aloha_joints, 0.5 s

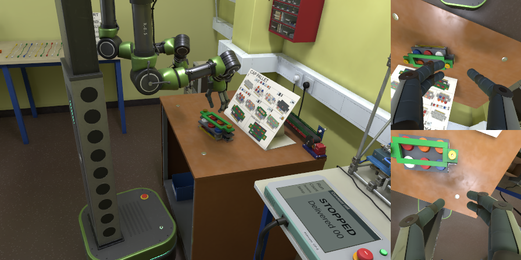R joints 5 -7 108 39 -108 78, 415 -184 220, 8 -1 -100, 28 -96 4, 41, tips 0 -30 145, 12 29 147, -12 28 147. L joints -32 -10 111 -34 -108 -61, 396 95 220, 21 -13 -97, -3 99 -14, 42, tips 0 30 145, 12 -29 147, -12 -29 147. Torso joints 793. Base. Camera -277 -1238 826, 42 76 -50, 88 -47 4
[-0.556, -0.170, 1.931, -0.597, -1.892, -1.056, 0.33, 0.000, 0.030, 0.145, 0.012, -0.029, 0.147, -0.012, -0.029, 0.147, 0.082, -0.122, 1.884, 0.675, -1.885, 1.354, 0.33, 0.000, -0.030, 0.145, 0.012, 0.029, 0.147, -0.012, 0.028, 0.147, 0.793, 0.000, 0.000, 0.000]

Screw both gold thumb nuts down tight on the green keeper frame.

done
